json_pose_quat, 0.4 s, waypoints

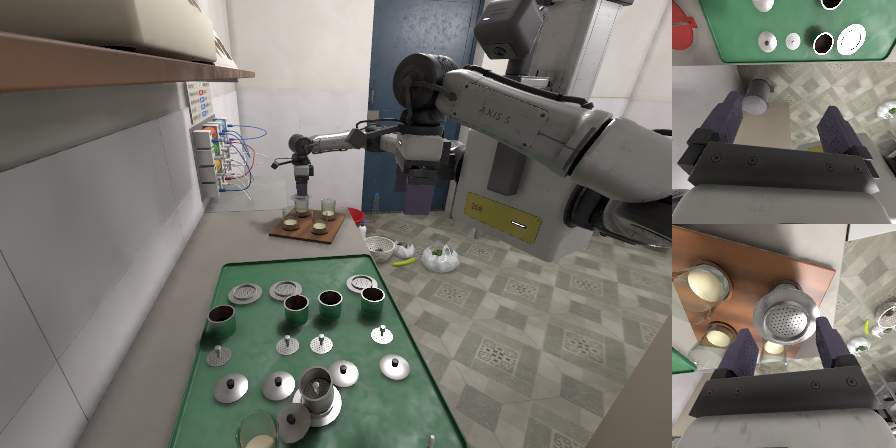R 377 -639 926, 0 0 -100, -33 -94 0, 72. L 475 71 1153, 0 0 -100, -52 -86 0, 94. Base. Camera 825 437 1329, -44 -79 -43, -88 48 2
{"right": {"position": [0.377, -0.639, 0.926], "rotation": [0.001, -0.986, 0.169, -0.001], "gripper": 0.072}, "left": {"position": [0.475, 0.071, 1.153], "rotation": [0.000, -0.964, 0.267, 0.000], "gripper": 0.094}, "base": [0.000, 0.000, 0.000]}

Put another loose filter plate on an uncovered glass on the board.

{"right": {"position": [0.381, -0.586, 0.953], "rotation": [0.001, -0.986, 0.168, 0.000], "gripper": 0.076}, "left": {"position": [0.475, 0.071, 1.152]}}
